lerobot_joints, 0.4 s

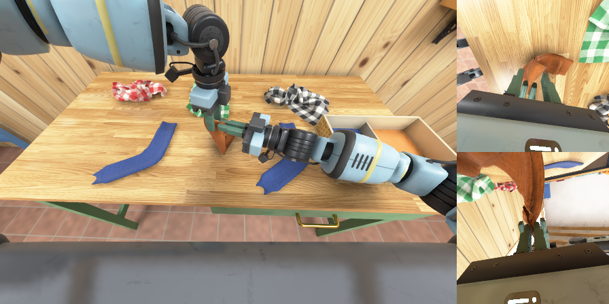R joints 92 43 -82 113 -162 -1 -136, 516 15 932, 35 94 -3, -94 34 -7, 7. L joints 144 14 -112 88 -66 75 135, 527 41 936, 1 0 -100, 93 -36 1, 36. Torso joints 355. Base. Head 0 55. Camera 204 0 1244, 57 0 -82, 0 -100 0
{"right_j1.pos": 92.2, "right_j2.pos": 42.7, "right_j3.pos": -81.6, "right_j4.pos": 112.7, "right_j5.pos": -161.7, "right_j6.pos": -1.0, "right_j7.pos": -135.8, "right_grip.pos": 6, "left_j1.pos": 144.3, "left_j2.pos": 14.1, "left_j3.pos": -112.4, "left_j4.pos": 87.9, "left_j5.pos": -66.0, "left_j6.pos": 75.5, "left_j7.pos": 135.4, "left_grip.pos": 33, "t1.pos": 354.7, "forward.pos": 0.0, "left.pos": 0.0, "turn_left.pos": 0.0, "pan.pos": 0.1, "tilt.pos": 55.0}

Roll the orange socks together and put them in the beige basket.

{"right_j1.pos": 92.2, "right_j2.pos": 42.7, "right_j3.pos": -81.6, "right_j4.pos": 112.7, "right_j5.pos": -161.7, "right_j6.pos": -1.0, "right_j7.pos": -135.8, "right_grip.pos": 5, "left_j1.pos": 146.1, "left_j2.pos": 15.0, "left_j3.pos": -111.2, "left_j4.pos": 87.4, "left_j5.pos": -64.6, "left_j6.pos": 77.8, "left_j7.pos": 134.3, "left_grip.pos": 46, "t1.pos": 354.7, "forward.pos": 0.1, "left.pos": 0.0, "turn_left.pos": 0.0, "pan.pos": 0.1, "tilt.pos": 55.0}
